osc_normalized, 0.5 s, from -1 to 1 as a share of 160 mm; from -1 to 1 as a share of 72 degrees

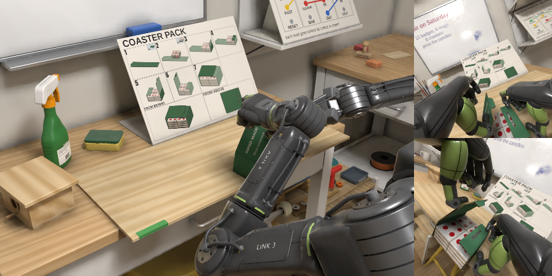R 516 -79 48, 22 33 -92, 87 35 33, 31, tips 16 15 107, 16 78 107, 6 44 74, -10 40 66, -21 39 60. L 510 -14 135, 47 -29 -84, -88 -6 -47, 31, tips 16 -15 107, 16 -79 108, 6 -43 74, -10 -40 66, -22 -39 60. Base. Camera -166 672 615, 69 -55 -47, -62 -78 0

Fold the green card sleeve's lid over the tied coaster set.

[0.002, -0.002, -0.001, 0.000, 0.000, 0.000, 0.34, 0.000, 0.000, 0.000, 0.000, 0.000, 0.000, 0.000, 0.000, 0.000, 0.000, 0.000, 0.000, 0.000, 0.000, 0.000, 0.001, -0.110, -0.188, -0.045, 0.188, -0.042, 0.37, 0.000, 0.000, 0.000, 0.000, 0.000, 0.000, 0.000, 0.000, 0.000, 0.000, 0.000, 0.000, 0.000, 0.000, 0.000, 0.000, 0.000, 0.000]
